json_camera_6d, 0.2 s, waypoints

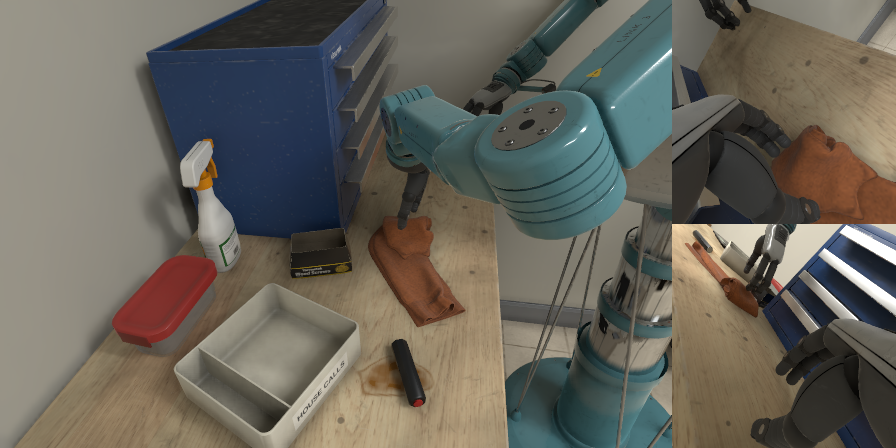R 316 -196 1014, -24 89 38, -81 2 -58, 51, tips 15 14 124, 21 79 125, 4 79 125. L 127 -20 784, -12 87 47, -35 41 -84, 60, tips 15 -9 124, 21 -84 125, 4 -85 125. Base. Camera 512, -9 -81 -57
{"right": {"position": [0.316, -0.196, 1.014], "rotation": [0.529, 0.449, -0.720, -0.813, 0.025, -0.581], "gripper": 0.051, "thumb": [0.015, 0.014, 0.124], "index": [0.021, 0.079, 0.125], "middle": [0.004, 0.079, 0.125]}, "left": {"position": [0.127, -0.020, 0.784], "rotation": [0.930, 0.269, -0.251, -0.346, 0.410, -0.844], "gripper": 0.060, "thumb": [0.015, -0.009, 0.124], "index": [0.021, -0.084, 0.125], "middle": [0.004, -0.085, 0.125]}, "base": [0.000, 0.000, 0.000]}

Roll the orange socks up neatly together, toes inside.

{"right": {"position": [0.315, -0.196, 1.014], "rotation": [0.529, 0.448, -0.721, -0.813, 0.024, -0.582], "gripper": 0.051, "thumb": [0.015, 0.013, 0.124], "index": [0.021, 0.079, 0.126], "middle": [0.004, 0.080, 0.126]}, "left": {"position": [0.129, -0.027, 0.798], "rotation": [0.914, 0.281, -0.292, -0.374, 0.307, -0.875], "gripper": 0.060, "thumb": [0.015, -0.009, 0.124], "index": [0.021, -0.084, 0.125], "middle": [0.004, -0.084, 0.125]}, "base": [0.000, 0.000, 0.000]}
